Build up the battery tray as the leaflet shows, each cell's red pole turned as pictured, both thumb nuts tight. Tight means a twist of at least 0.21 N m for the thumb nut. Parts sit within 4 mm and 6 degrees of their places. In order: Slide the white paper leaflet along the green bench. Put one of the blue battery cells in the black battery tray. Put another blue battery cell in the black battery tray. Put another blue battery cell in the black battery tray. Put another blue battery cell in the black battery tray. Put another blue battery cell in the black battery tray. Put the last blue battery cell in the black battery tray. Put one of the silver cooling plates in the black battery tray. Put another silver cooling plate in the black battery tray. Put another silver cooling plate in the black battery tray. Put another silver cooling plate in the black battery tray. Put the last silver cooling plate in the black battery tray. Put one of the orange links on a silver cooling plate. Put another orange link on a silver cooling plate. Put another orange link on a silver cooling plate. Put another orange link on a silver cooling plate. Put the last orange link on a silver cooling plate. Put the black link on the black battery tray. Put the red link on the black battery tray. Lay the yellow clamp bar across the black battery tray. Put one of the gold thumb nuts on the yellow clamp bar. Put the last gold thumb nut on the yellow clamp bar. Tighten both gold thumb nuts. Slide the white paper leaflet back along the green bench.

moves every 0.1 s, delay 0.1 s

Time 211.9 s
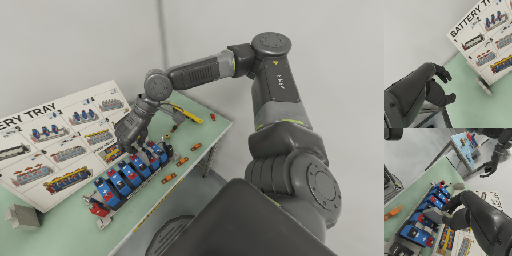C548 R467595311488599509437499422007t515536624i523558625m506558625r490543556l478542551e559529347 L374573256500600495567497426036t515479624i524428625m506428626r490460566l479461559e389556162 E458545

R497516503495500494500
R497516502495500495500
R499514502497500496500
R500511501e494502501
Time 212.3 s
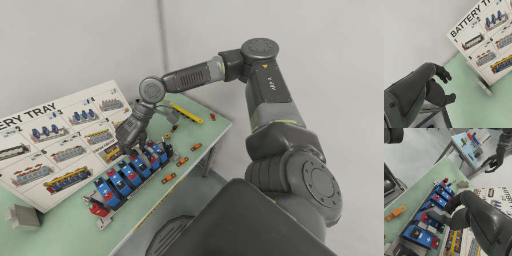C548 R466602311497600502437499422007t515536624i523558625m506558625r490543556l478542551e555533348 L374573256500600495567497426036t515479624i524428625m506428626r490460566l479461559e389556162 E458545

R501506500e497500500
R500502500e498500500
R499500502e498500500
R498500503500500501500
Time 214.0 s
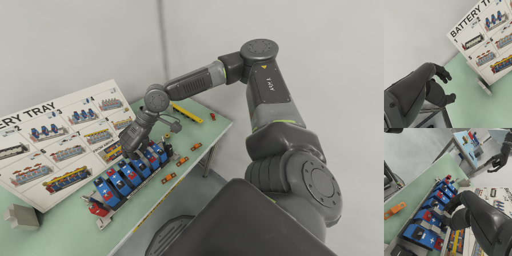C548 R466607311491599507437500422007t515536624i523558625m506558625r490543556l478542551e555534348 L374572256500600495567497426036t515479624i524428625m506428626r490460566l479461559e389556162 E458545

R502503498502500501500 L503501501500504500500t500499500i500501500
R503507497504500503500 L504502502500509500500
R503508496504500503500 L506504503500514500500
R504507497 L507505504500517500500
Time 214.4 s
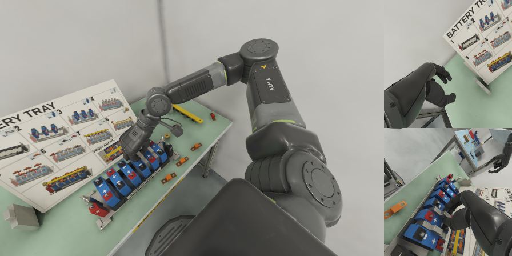C548 R466609311488599510437501422007t515536624i523558625m506558625r490543556l478542551e555534348 L375573257500600495560496420034t515478624i524429625m506429625r490460566l479461559e389556162 E458545

R503504499 L508505505500518500500
R501502500t501515495i499492497m500493497 L507505506500518500500
R501501500t500505498i500497499m500498499 L507506506501519500500
R501500500t500499500i500501500m500501500 L507506506501519500500
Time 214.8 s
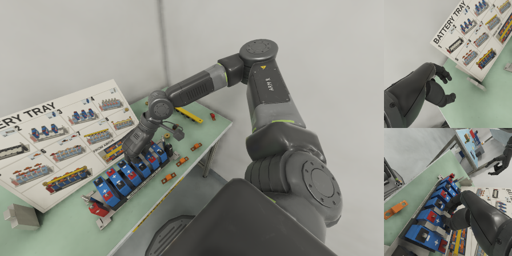C548 R466611311488599511437501422007t515535624i523557625m506558625r490543556l478542551e555534349 L378576258498600495537496407034t515478624i524429625m506429625r490460566l479461559e389557161 E458545

R501499500i500502500m500502500 L507506505500518500500
Rt500499500i500503500m500502500 L507506505500518500500e499501503
R501497500t500499499i500504500m500503500 L507505505500518500500
R501494500t500495499i500506500m500505500r500499501l500499501 L507505506500519500500
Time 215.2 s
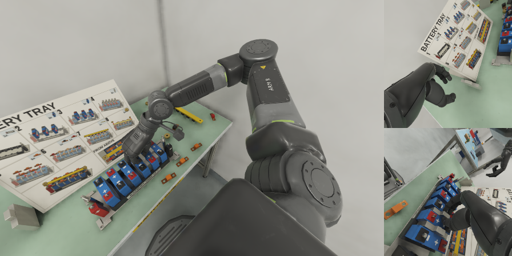C548 R466611311488599511437501422012t515533624i523560625m506560625r490543556l478542551e555534349 L381579259497600496510497401034t515478624i524429625m506429625r490460566l479461559e389559162 E458545

R502485500t500495500r500499502 L508506506500519500500
R503476504500502500500i500503501r500498506l501498505e509491497 L508506506500519500500
R507476518498507498500t500499501r500499504l501499504e517491496 L507506505500518500500
R512481534496512496500l501499506 L507506504500518500500
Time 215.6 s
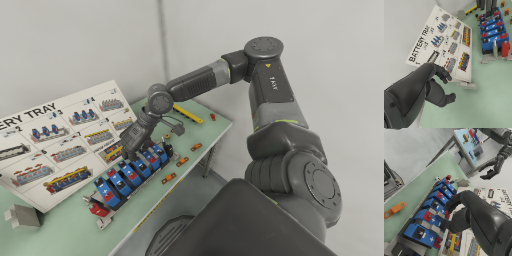C548 R467604312488599511436501423022t515528624i523565625m506565625r490541560l478540554e557532348 L383582261496600497483497402034t515478624i524429625m506429625r490460566l479461559e388561166 E458545

R515488544495515496500r500498503 L508506505500518500500
R516492546495516496500r500498503l500499504 L508506506500519500500
R517494546494516496500r500499503l500500502e521503495 L508507506500518500500
R518494544494515496500r500500502l500500501 L507508505500518500500e497505515
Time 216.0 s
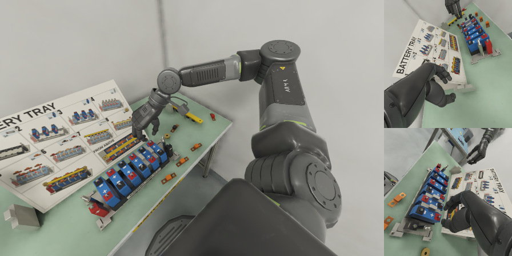C548 R473600329496600506421500439021t515528625i523565626m506565625r490539563l479539559e567533346 L386585262496600498457497410034t515478624i524429625m506429625r490460566l479461559e386564172 E458545

R517494541495514496500 L506510504500517500500
R514495537496513497500r500501501 L505511504500515500500
R511497529496510498500r500501501 L505516502500510500500
R508496521497508499500 L503516501500506500500
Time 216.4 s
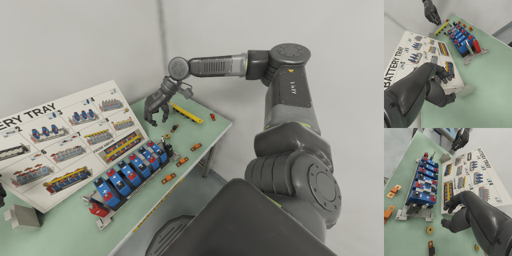C548 R479598345501600498410500456021t515528625i523565626m506565625r490540565l478539559e574534344 L387590264496600499437497422034t515478624i524429625m506429625r490460566l479461559e385566177 E458545

R505497511 L501511499
L500505499
hold
hold
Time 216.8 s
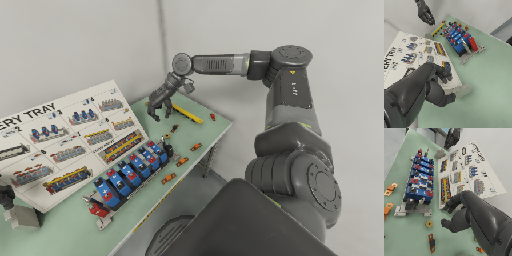C548 R481597349501600496408500461021t515528625i523565626m506565625r490540566l479539559e575535344 L387594264496600499435497424034t515478624i524429625m506429625r490460566l479461559e386568178 E458545

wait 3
R500499498
L501499498
hold
hold
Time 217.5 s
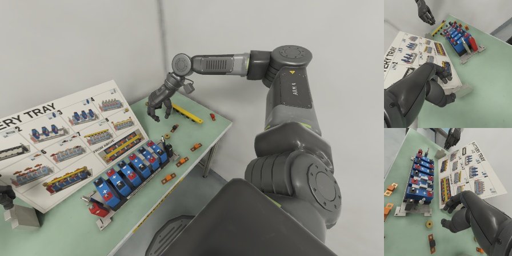C548 R481597348501600496408500460021t515528625i523565626m506565625r490540566l479539559e575535344 L388595263496600499435497424034t515478624i524429625m506429625r490460566l479461559e386568178 E458545

hold
L501509499
L501519499
L501522499
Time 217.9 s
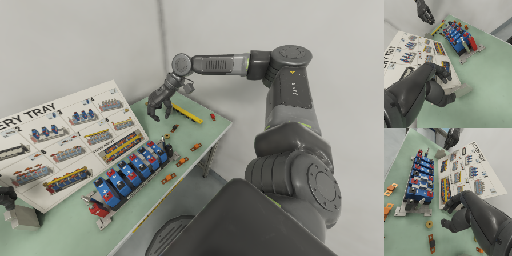C548 R481597348501600496408500460021t515528625i523565626m506565625r490540566l479539559e575535344 L388597263496600499435497424034t515478624i524429625m506429625r490460566l479461559e386569178 E458545

L500518499t500498500i500502500m500502500
L500511499t500496500i500504500m500504500
L501505499t500496500i500504500
Lt500496500i500504500m500504500
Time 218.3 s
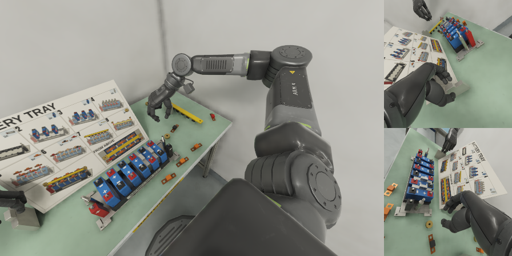C548 R481597348501600496408500460021t515528625i523565626m506565625r490540566l479539559e575535344 L388604263496600499435497424029t515475624i524431625m506432625r490460566l479461559e387571177 E458545

Lt500496500i500504500m500504500
Lt500496500i500504500m500504500
Lt500496500i500504500m500504500
Lt500496500i500504500m500504500
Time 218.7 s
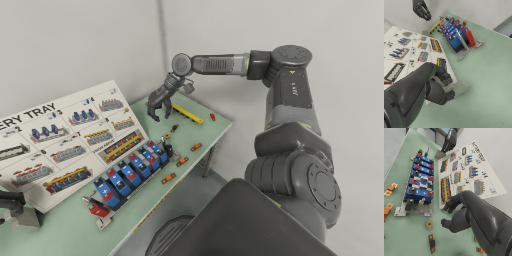C548 R481597348501600496408500460021t515528625i523565626m506565625r490540566l479539559e575535344 L388604263496600499435497424020t515471624i524436625m506436625r490460566l479461559e387572177 E458545

Lt500496500i500504500m500504500
Lt500496500i500504500m500504500
Lt500496500i500505500m500504500
Lt500496500i500505500m500504500
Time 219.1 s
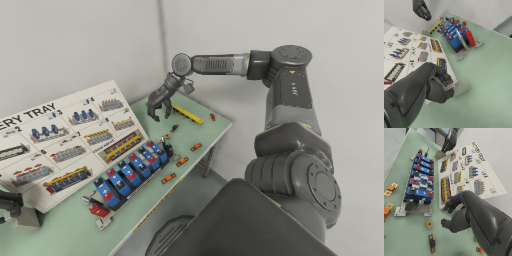C548 R481597348501600496408500460021t515528625i523565626m506565625r490540566l479539559e575535344 L388604263496600499435497424011t515467624i524441625m506441625r490460566l479461559e387572177 E458545

Lt500499500i500501500m501500500
Lt501491497i499503498m500503498r500499499l500500499
Lt502482493i498506497m500506496r500500497l500500498
Lt502478491i498510496m499509495l501500497
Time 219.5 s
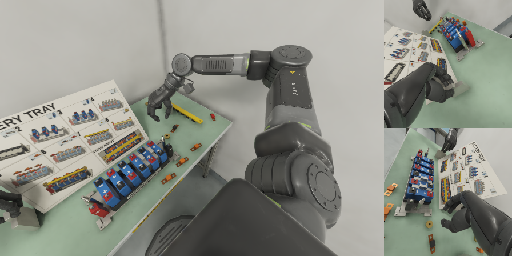C548 R481597348501600496408500460021t515528625i523565626m506565625r490540566l479539559e575535344 L388604263496600499435497424009t515466624i524442625m506442625r490460565l479461559e387572177 E458545

Lt502480492r500500497
L500498499i498511496m499510496r500500497l501499497
L500496499t502481493r500500497
L501488500r500500497l500500498
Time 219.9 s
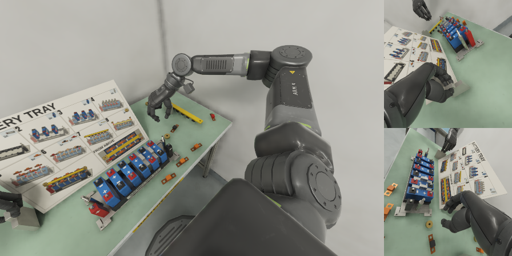C548 R481597348501600496408500460021t515528625i523565626m506565625r490540566l479539559e575535344 L388604263496600499435497424007t515464624i524442625m506442625r490460561l479461555e387572177 E458545

L502476500r500500497l500500498
L502464500
L502455500
L508453502r500499498l500499499e495484508
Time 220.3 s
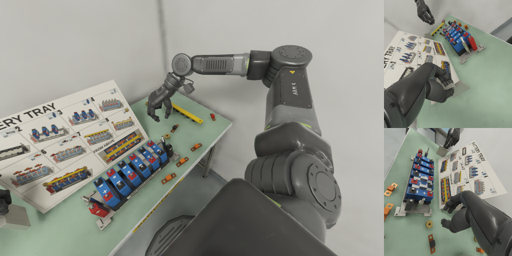C548 R481597348501600496408500460021t515528625i523565626m506565625r490540566l479539559e575535344 L388594263496600500435497424007t515464624i524442625m506442625r491460558l479460553e386569178 E458545

L519459507e495486511
L531468512e496492514
L541477517r499499499l500499499e496495519
L546482520
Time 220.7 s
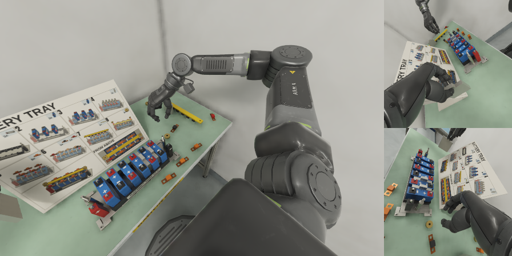C548 R481597348502600496408500460021t515528625i523565626m506565625r490540566l479539559e575535344 L397578267496600500435497424007t515464624i524442625m506442625r491459557l479459552e384564182 E458545

L547486521
L549486522r500498499
L550488522501500499500
L550489521
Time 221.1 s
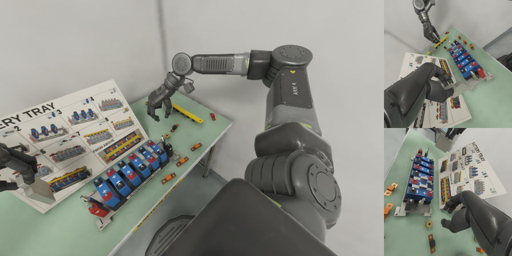C548 R481597348501600496408500460021t515528625i523565626m506565625r490540566l479539559e575535344 L417572276496600499435497424007t515464624i524442625m506442625r490458556l478459551e383562193 E458545

L549491521
L548493520
L545495519e506494535
L540498517e507494532
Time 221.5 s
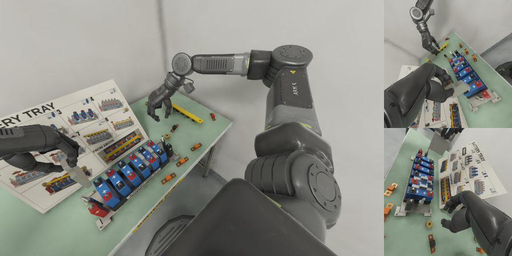C548 R481597348501600496408500460021t515528625i523565626m506565625r490540566l479539559e575535344 L437570285496600499435497424007t515464624i524442625m506442625r490457556l478459551e384561209 E458545

L536501516501500499500e508498529
L530509512e507504522
L521515508
L511521503
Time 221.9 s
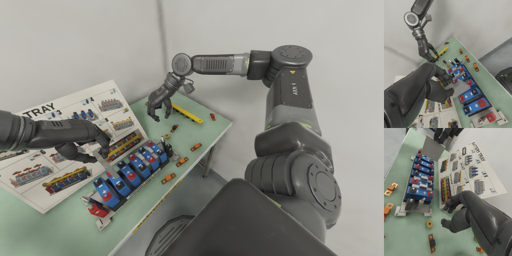C548 R481597348501600496408500460021t515528625i523565626m506565625r490540566l479539559e575535343 L451572292497600500435498424007t515464624i524442625m506442625r490457556l478459551e387560221 E458545

L505521500
L501516498
L500508499
L500502499
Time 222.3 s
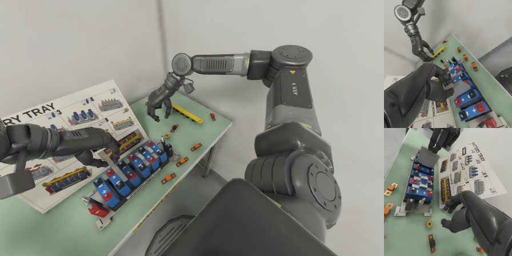C548 R481597348501600496408500460021t515528625i523565626m506565625r490540566l479539559e575535344 L453580292497600500435498424007t515464624i524442625m506442625r490457556l478459551e388565222 E458545

hold
hold
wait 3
L499498498
hold
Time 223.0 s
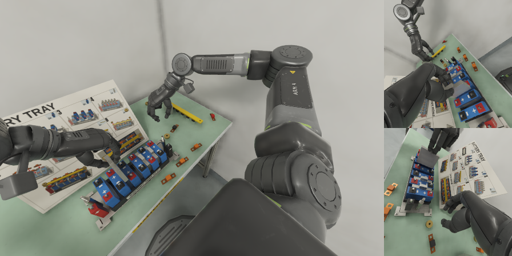C548 R481597348501600496408500460021t515528625i523565626m506565625r490540566l479539559e575535344 L453581293497600500435498424007t515464624i524442625m506442625r490457556l478459551e388566222 E458545

hold
hold
L500501498501501501500
L500503498
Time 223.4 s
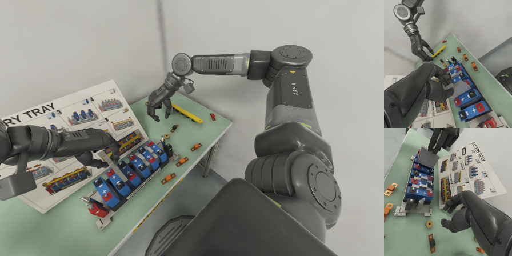C548 R481597348501600496408500460021t515528625i523565626m506565625r490540566l479539559e575535344 L453581292497600500435498424007t515464624i524442625m506442625r490457556l478459551e388566221 E458545

L500503498500501501500
L500501499
L500501499
L500503498
